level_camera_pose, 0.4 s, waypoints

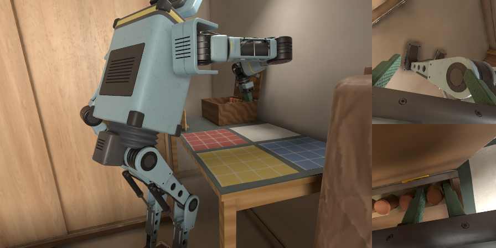R 362 177 1153, 27 96 6, 23 0 -97, 32. L -284 610 1112, 48 87 -10, 72 -46 -51, 110. Base. Camera 1073, -1 24 97, 100 6 0
R591544538527596506523500403032 L429652528548587490572454449110 B500500500

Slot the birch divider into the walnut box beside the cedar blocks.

R590538538527596506524500403032
